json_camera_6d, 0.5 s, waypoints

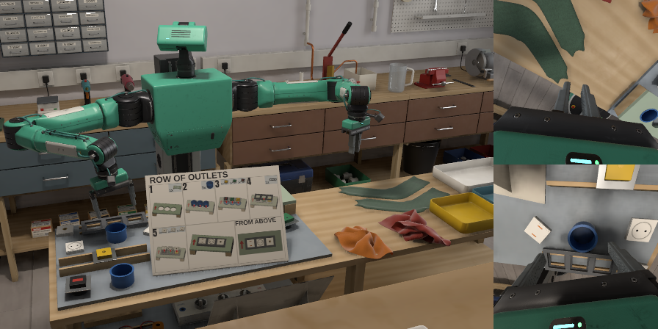R -429 142 1757, 10 89 45, -84 31 -44, 110. L 404 -56 2016, 0 93 37, -75 24 -61, 20. Base. Camera 942, 0 -92 -39
{"right": {"position": [-0.429, 0.142, 1.757], "rotation": [0.535, 0.332, -0.777, -0.839, 0.315, -0.443], "gripper": 0.110}, "left": {"position": [0.404, -0.056, 2.016], "rotation": [0.658, 0.283, -0.698, -0.753, 0.245, -0.611], "gripper": 0.020}, "base": [0.000, 0.000, 0.000]}

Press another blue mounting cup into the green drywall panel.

{"right": {"position": [-0.428, 0.140, 1.758], "rotation": [0.562, 0.323, -0.761, -0.827, 0.246, -0.506], "gripper": 0.110}, "left": {"position": [0.404, -0.056, 2.016], "rotation": [0.658, 0.283, -0.698, -0.753, 0.245, -0.611], "gripper": 0.020}, "base": [0.000, 0.000, 0.000]}
